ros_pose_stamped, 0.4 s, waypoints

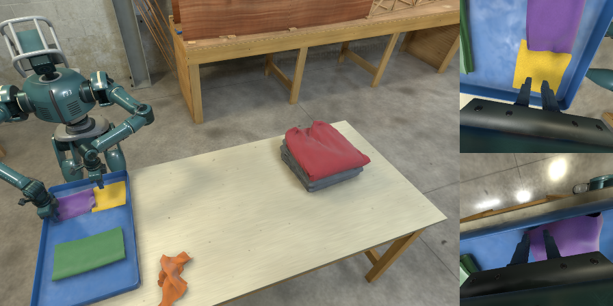R 520 -109 821, -1 1 -100, -100 0 1, 28. L 478 121 921, 0 -6 -100, -100 0 0, 21. Base. Camera 1456 423 1938, -67 23 -70, 33 95 0
right_pose: {position: {x: 0.5196, y: -0.1088, z: 0.8205}, orientation: {x: 0.709, y: -0.706, z: -0.007, w: 0.001}}
right_gripper: {position: 0.0279}
left_pose: {position: {x: 0.4779, y: 0.1213, z: 0.9207}, orientation: {x: 0.707, y: -0.707, z: 0.019, w: 0.020}}
left_gripper: {position: 0.0205}
base: {forward: 0.0000, left: 0.0000, turn_left: 0.000}

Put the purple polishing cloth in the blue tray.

right_pose: {position: {x: 0.5170, y: -0.1090, z: 0.8185}, orientation: {x: 0.708, y: -0.706, z: -0.007, w: 0.001}}
right_gripper: {position: 0.0244}
left_pose: {position: {x: 0.4785, y: 0.1214, z: 0.9205}, orientation: {x: 0.707, y: -0.707, z: 0.019, w: 0.020}}
left_gripper: {position: 0.0210}
base: {forward: 0.0001, left: 0.0002, turn_left: 0.000}
